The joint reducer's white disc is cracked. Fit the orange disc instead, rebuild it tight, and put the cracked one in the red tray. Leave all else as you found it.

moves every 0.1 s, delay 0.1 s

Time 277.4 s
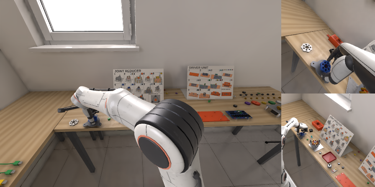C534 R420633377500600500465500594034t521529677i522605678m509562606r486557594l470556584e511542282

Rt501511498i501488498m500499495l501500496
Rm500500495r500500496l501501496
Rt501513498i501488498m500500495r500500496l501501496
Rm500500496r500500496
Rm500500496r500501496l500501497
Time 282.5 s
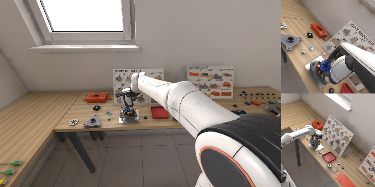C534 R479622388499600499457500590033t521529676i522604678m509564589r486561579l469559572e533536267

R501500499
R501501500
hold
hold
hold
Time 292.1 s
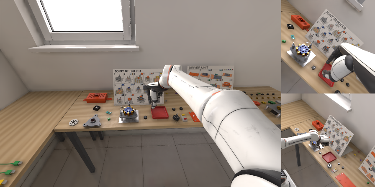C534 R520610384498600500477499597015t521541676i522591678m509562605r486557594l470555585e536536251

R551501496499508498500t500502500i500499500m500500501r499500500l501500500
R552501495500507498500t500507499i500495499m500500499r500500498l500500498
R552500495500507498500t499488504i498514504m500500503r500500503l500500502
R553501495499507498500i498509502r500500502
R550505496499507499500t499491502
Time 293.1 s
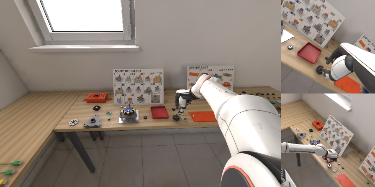C534 R562621380499600500497500600013t521542677i522590678m509562606r486557594l470556585e533536253

hold
hold
R500500500
hold
hold
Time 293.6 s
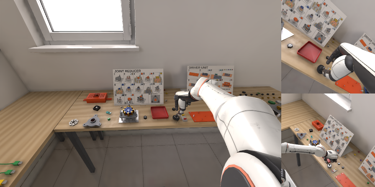C534 R562623380500600500497500600013t521542677i522590678m509562606r486557594l470556585e533536253

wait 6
R499500500
hold
R500500499
hold
hold
hold
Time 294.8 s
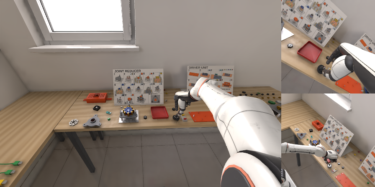C534 R562623380500600500497500600013t521542677i522590678m509562606r486557594l470556585e533536253

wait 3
R500508500500502500500
R500516501500505500500
R500517501500505500500
R500512500500504500500
R500509500500503500500
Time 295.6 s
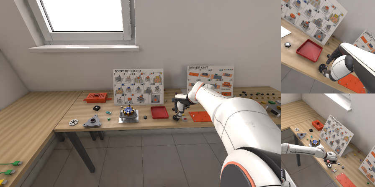C534 R562629380500600500503500600013t521542677i522590678m509562606r486557594l470556585e533536254

R500507500500502500500
R500504500
hold
hold
Rt500504500i500498500
Rt500506500i500496500
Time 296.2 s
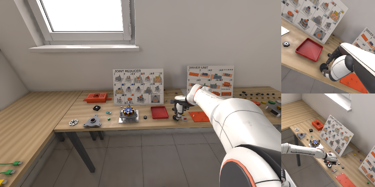C534 R562631381500600500505500600013t521542677i522590678m509562606r486557594l470556585e534536255

Rt500506500
Rt500505500i500496500
Rt500505500i500496500
Rt500505500i500496500
Rt500505500i501495500
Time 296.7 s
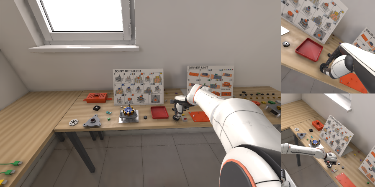C534 R562631381500600500505500600002t521550677i522585678m509562606r486557594l470556585e534536255

Rt500503499i500497499
Rt501508497i502492497m500500497r500500497l500500497
Rt501514495i502487495m500499495r500500496l501500496
Rt501515495i502486495r500500496
R500498500m500500495r500500496l501501496
R500495500m500500495r500500496
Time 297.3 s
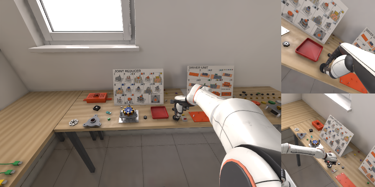C534 R562631381500600500505500600000t521552676i523583678m509561601r486557590l470556581e534536255

R500491499r500501496l501501497
R500489499m500500496r500501496l500501497
R500485500m500500496r500501496l500501497
R500483500
R500489499m500500496r500501496l500501497
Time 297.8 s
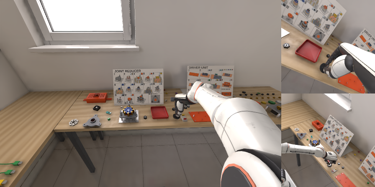C534 R561627381500600500505500600000t521552676i522583678m509562595r486558584l470558576e533536253

hold
Rm500501497r499502498l500501498
hold
R500499500m500502498r499502499l500501499
hold
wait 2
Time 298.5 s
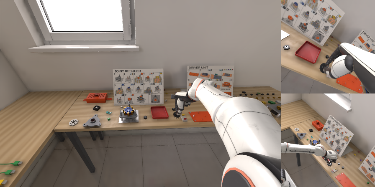C534 R561624381500600500505500600000t521552676i522583678m509564589r485560580l469560572e533536253

R500485500
R500469500
R500457499
R497453500
R481460501
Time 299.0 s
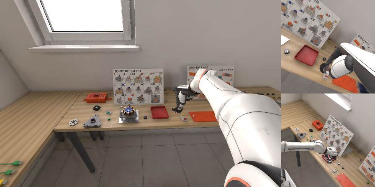C534 R561610381500600500506500600000t521552676i522583678m509564589r485560580l468560572e532536251

R464473503500499500500
R452487504500498500500
R448496504499498501500
R447500503499498501500
R446500504500498501500
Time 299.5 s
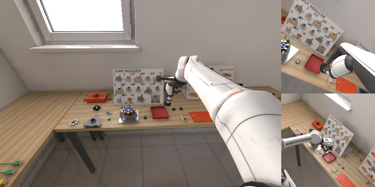C534 R539600383501600500504500600000t521552676i522583678m509564589r485560580l468560572e534536247

R447499504501498501500
R446499504500498501500
R447500503500498501500
R447501504500498502500
R447499504500498502500
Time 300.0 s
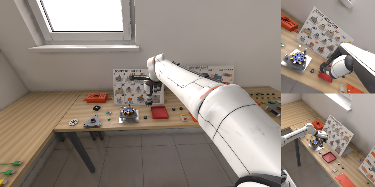C534 R510600385501600500501500600000t521552676i522583678m509564589r485560580l468560572e537536251

R447500504500498501500t502514496r500501499
R448500503500498501500
R452502503500498501500
R464510502
R479518501500499502500
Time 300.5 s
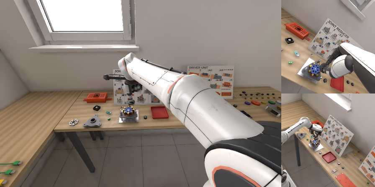C534 R482601388502600500498500600000t521552677i522583678m509564589r486561579l468560572e535536262

R492520500
R499518500
R502510499
hold
R502499499
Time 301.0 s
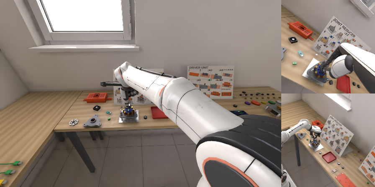C534 R478610388500600499497501600000t521552677i522583678m509564589r486561579l468560572e533536265

hold
hold
hold
R502498500
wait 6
R501502500500499500500
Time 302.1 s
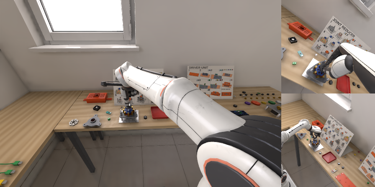C534 R479610388500600500497500600000t521552677i522583678m509564589r486561579l468560572e533536265

R501505499499498499500
R501505499
R501503499
hold
R502500500
